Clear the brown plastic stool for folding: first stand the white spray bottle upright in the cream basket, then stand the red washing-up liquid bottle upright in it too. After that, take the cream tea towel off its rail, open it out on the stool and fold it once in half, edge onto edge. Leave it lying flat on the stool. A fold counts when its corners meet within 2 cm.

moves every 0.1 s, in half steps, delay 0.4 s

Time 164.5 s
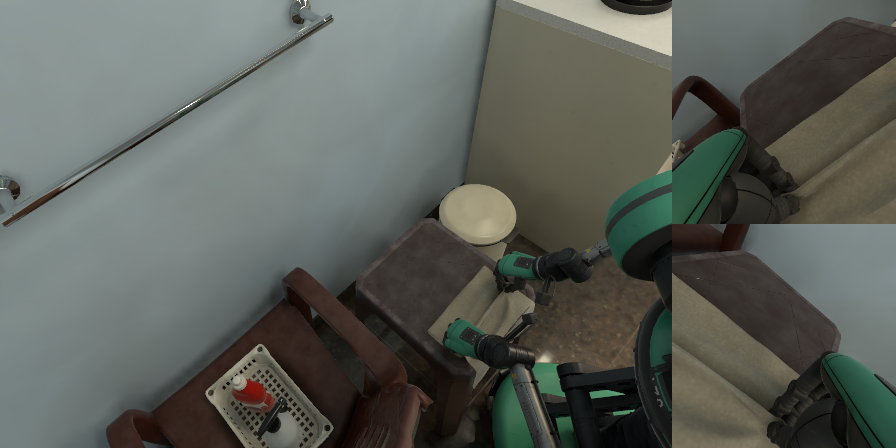C554 R575773385491600500421493561000t516534623i521547624m504544624r487547622l472549610e660668382 L545773349500600509570507429000t515463625i521451625m504454625r487453622l473451610e567705244

R502506501505500507500e510512475 L499508494505498507500
R502506501507500508500 L499508494507498508500
R503504502508500512500 L499508494508500509500
R503506502508500512500 L501508496510500510500
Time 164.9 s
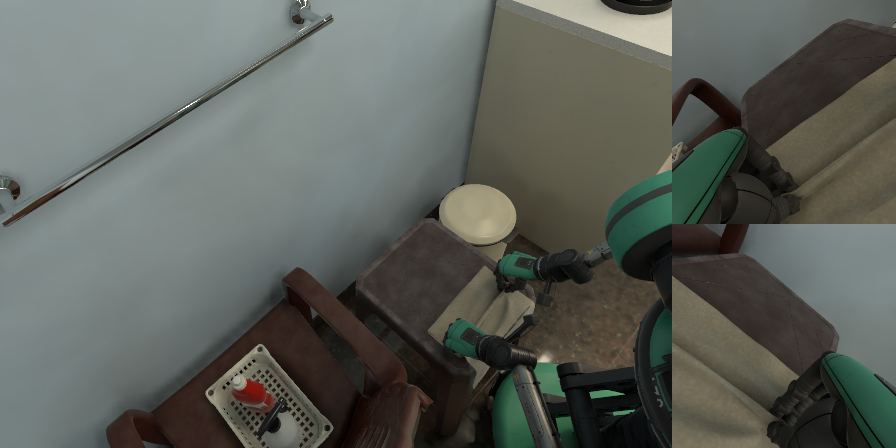C554 R575773385489599501421490561000t516534623i521547625m504544624r487547622l472549610e661669378 L545773349497599510569509429000t515463625i521451625m504454625r487453622l473451610e568705244

L501508496507500508500
R502506501503502502500
hold
hold
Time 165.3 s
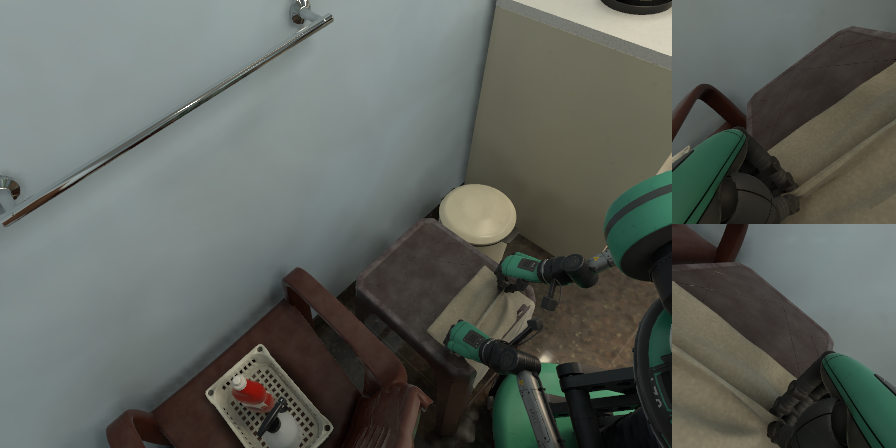C554 R575773385482598506422482560000t516535623i521547625m504545624r487547622l472549610e665672370 L545773349491598517569518430000t515462625i521451625m504453625r487453622l473451610e570707241

hold
R500502503 L497506498
R499498504498500499500 L497500498498500499500e492494501
R498490506498500496500 L494492501497500498500
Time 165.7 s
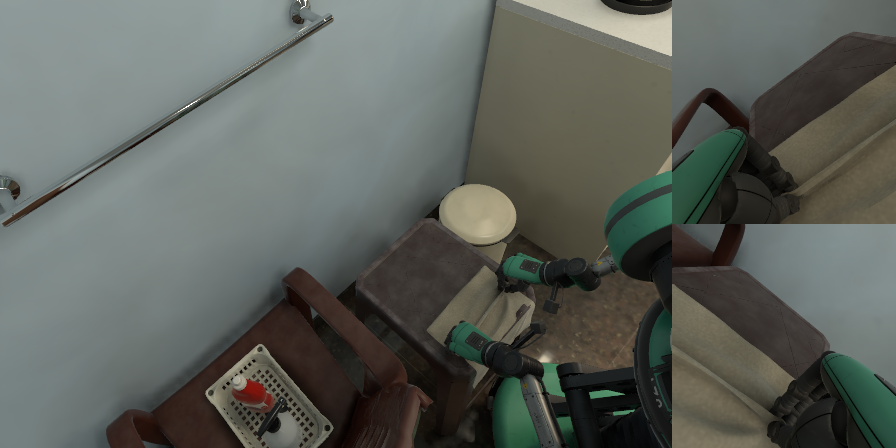C554 R575773385481598508423480561000t516535623i521547625m504545624r487547622l472549610e665672368 L545773349490598518569520430000t515462625i521451625m504453625r487453622l473451610e571708240

R495480506498500496500 L492484504497500498500
R494474508498500496500 L491476508497500498500
R490470510 L488472511497500498500
R488470511498498496500 L484470513497500498500
R488472511 L486474512498500496500
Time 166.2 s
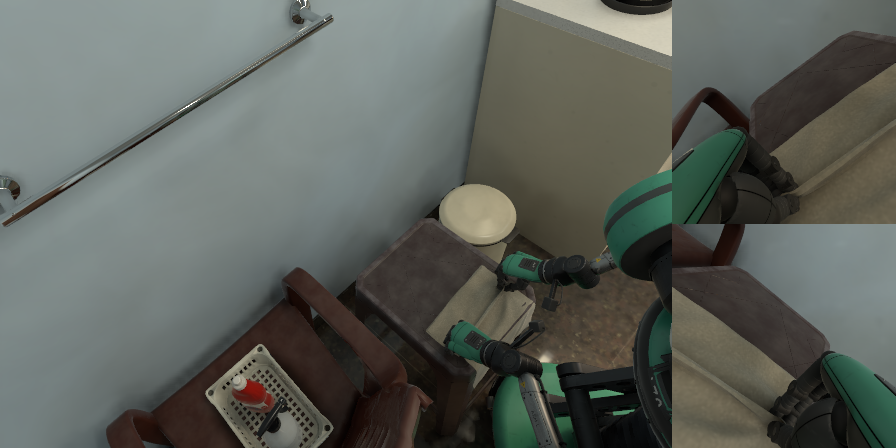C554 R575772386483598506423482561000t516535623i521547625m504545624r487547622l472549610e665671370 L544772349491598517569518430000t515462625i521451625m504453625r487453622l473451610e569707241

R491476508497500498500e488480531 L488478508
R495484506e491486521 L492484507498500499500
R498492503e496492512
hold
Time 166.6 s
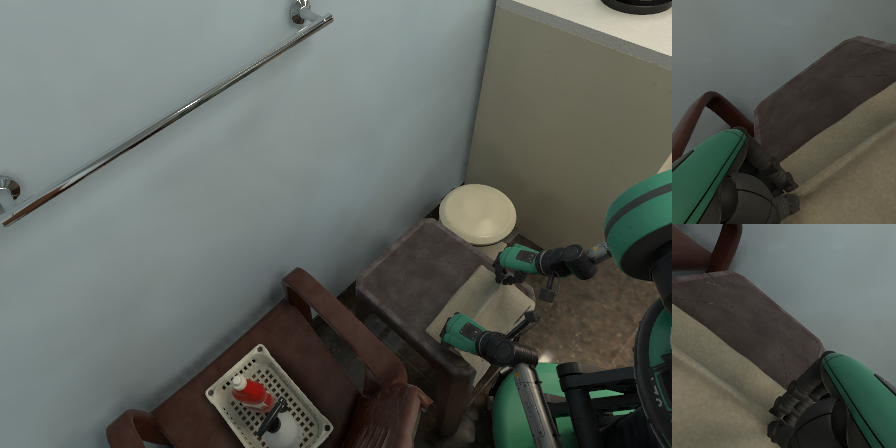C554 R573765388485599505422485560000t516535623i521547625m504545624r487547622l472549610e663665378 L541766352493599514569515429000t515462625i521451625m504453625r487453622l473451610e566705243

hold
hold
hold
L500500500
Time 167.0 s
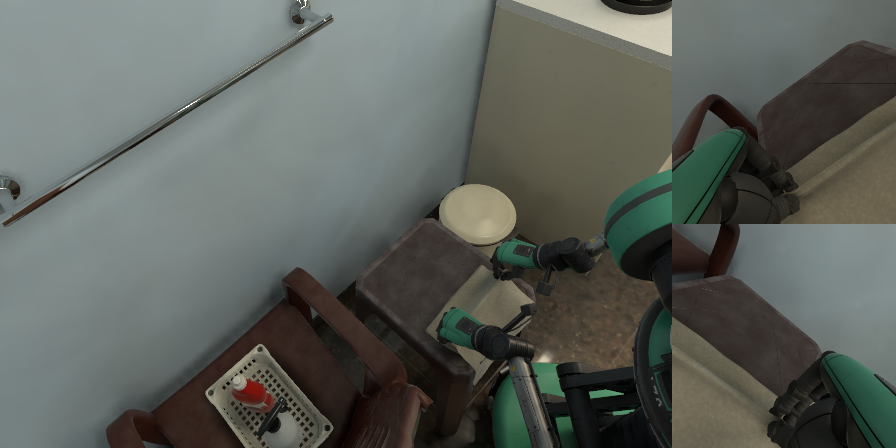C554 R572763389485599504422486561000t516535623i521547625m504545624r487547622l472549610e662663381 L540764353494599514569514429000t515462625i521451625m504453625r487453622l473451610e565704244

hold
R503502500 L500502500
R507510495502502501500 L504510495500502500500
R513520490502504501500 L510520490502504501500
R518530487502504501500 L514528488503506502500
R520534485502504501500 L516532487503506502500
R517532485502504501500 L512530489e505502491
R512526489 L507524491
